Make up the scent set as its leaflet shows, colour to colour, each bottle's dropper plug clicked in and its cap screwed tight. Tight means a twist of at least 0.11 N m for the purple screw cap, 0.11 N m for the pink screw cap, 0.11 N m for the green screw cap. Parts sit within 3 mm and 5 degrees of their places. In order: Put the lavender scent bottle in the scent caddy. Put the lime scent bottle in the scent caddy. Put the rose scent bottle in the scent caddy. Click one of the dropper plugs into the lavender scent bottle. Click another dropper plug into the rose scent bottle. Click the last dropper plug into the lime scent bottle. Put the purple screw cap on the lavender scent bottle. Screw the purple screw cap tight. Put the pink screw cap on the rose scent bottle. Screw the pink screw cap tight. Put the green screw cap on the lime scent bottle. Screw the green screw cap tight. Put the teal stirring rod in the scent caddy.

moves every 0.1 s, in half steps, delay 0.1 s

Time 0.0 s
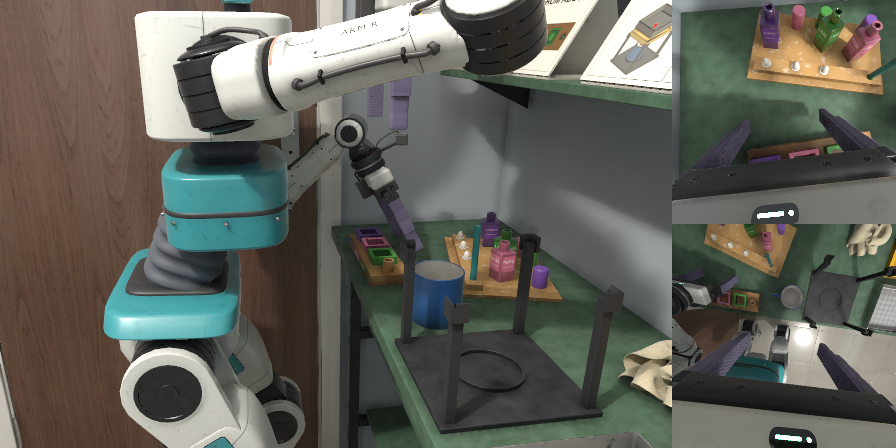C518 R519527451498600501516501401128e538495387 L541601524547588496513489401128e451590539

hold
L502498498
L510488492500502496500e510498506
L523472479498504490500e522496515
L537454467496506484500e537494527
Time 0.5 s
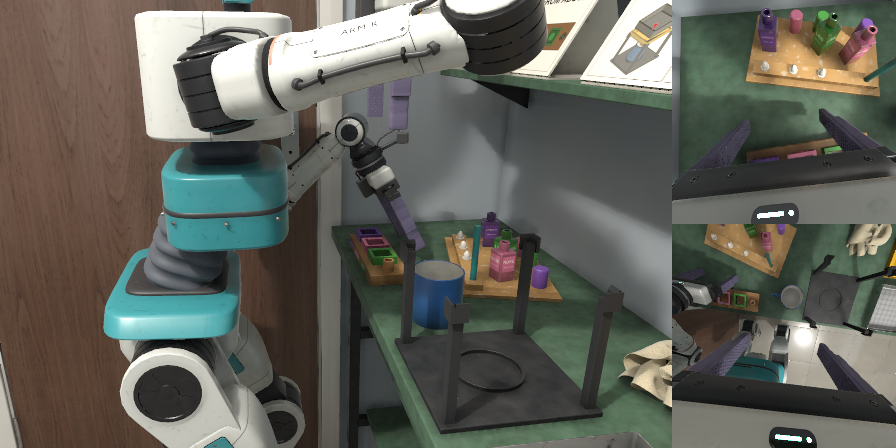C518 R519527451498600501516501401128e538495387 L542599523549587495512488401128e452590539

L547438455495510478500e551490535
L549428443495512476500e561484542
L544422435493514474500e569474550
L538420435493516474500e574464558
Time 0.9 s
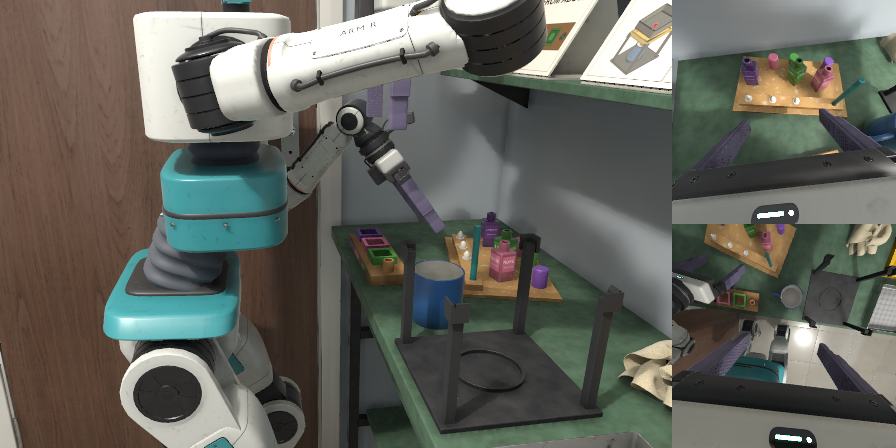C518 R518527450498600501516501401128e538495387 L552585511562578489502484401128e463588546

L530426437493518476500e578454562
L504502502498500500500
hold
hold
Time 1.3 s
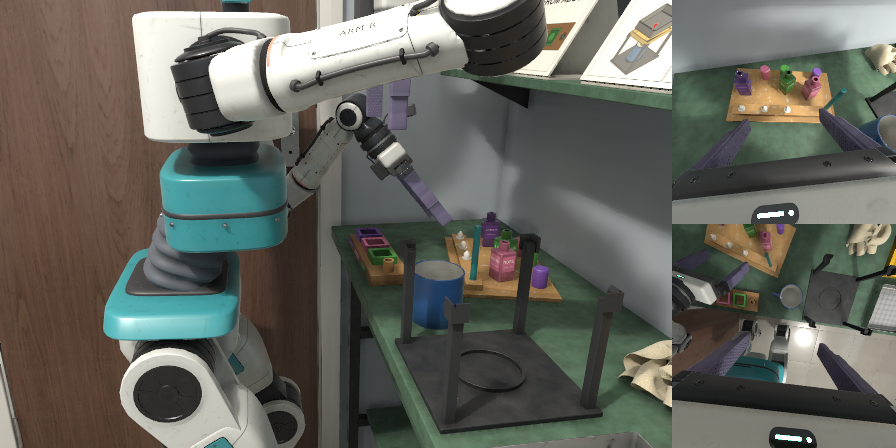C518 R518527450498600501516501401128e538495386 L553582508564576487500483401128e467586549

hold
hold
L502502504e496504486
Le491508470
Le487510464
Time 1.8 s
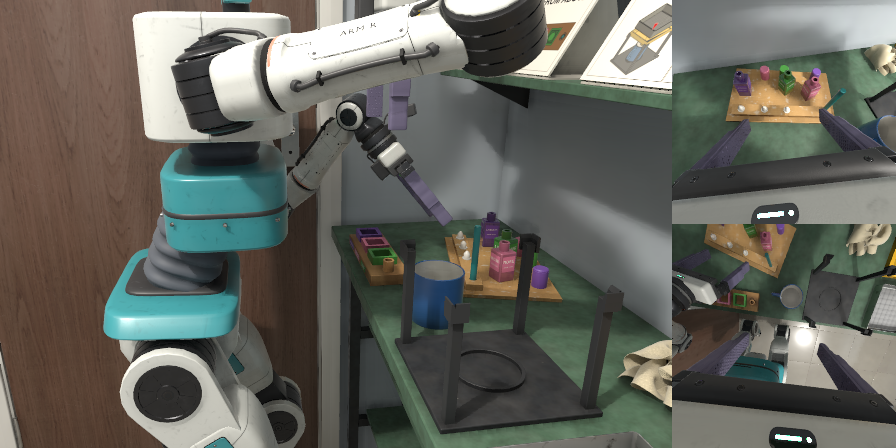C518 R519527450498600501516501401128e538495387 L553582508564576487500483401128e467586547

Le489508470
hold
hold
R500500498
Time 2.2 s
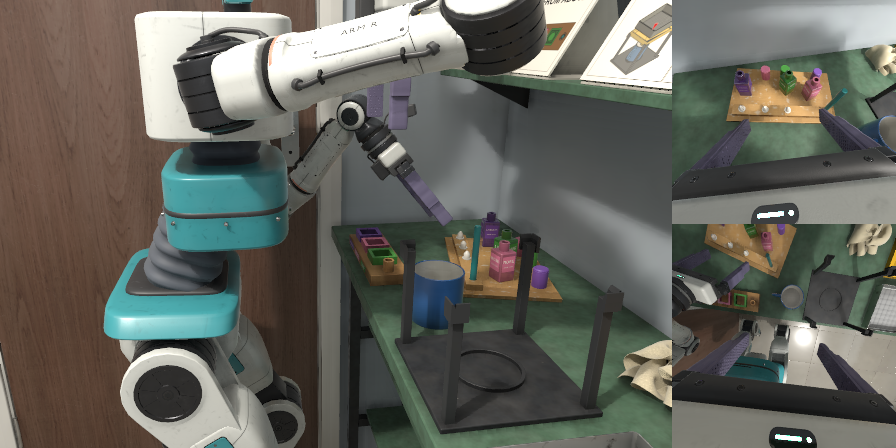C518 R519527451498600501516501401128e538495387 L553583509564576487500483402128e466588542

R500500500
Le498502492
Le493504476
hold
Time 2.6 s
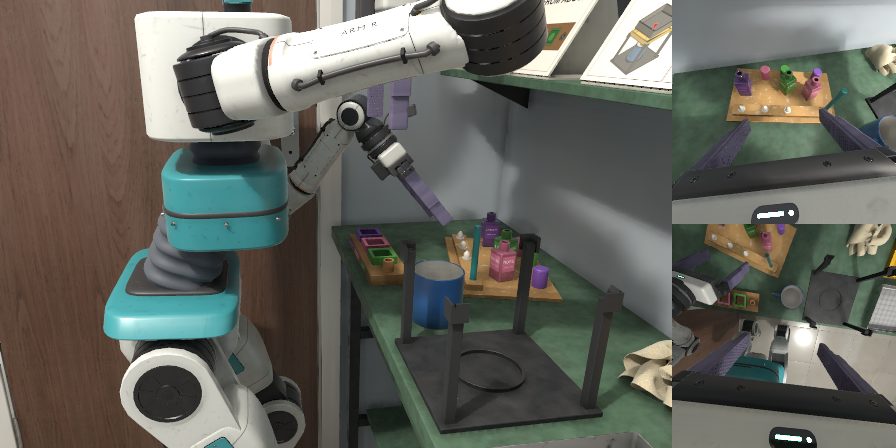C518 R519527451498600501516501401128e538495387 L553583509564576487500483401128e465588541

hold
Le498502494
hold
hold
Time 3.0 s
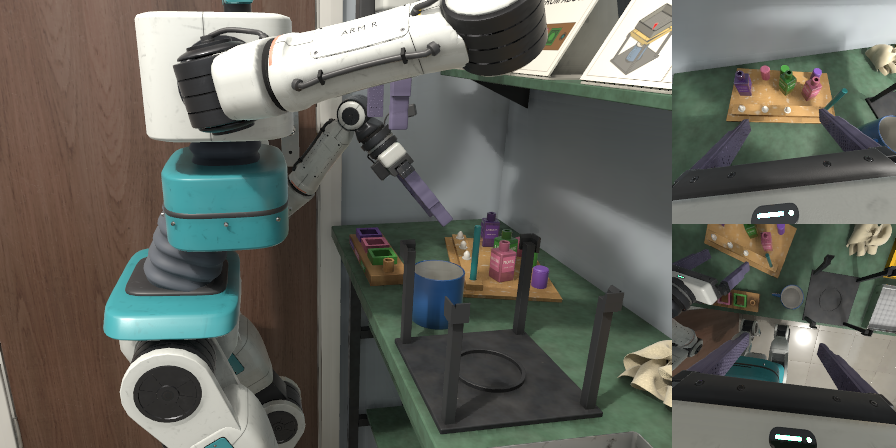C518 R519527451498600501516501401128e538495387 L553583509564576487500483401128e465588538

hold
B493500500
B479500500
B465500500
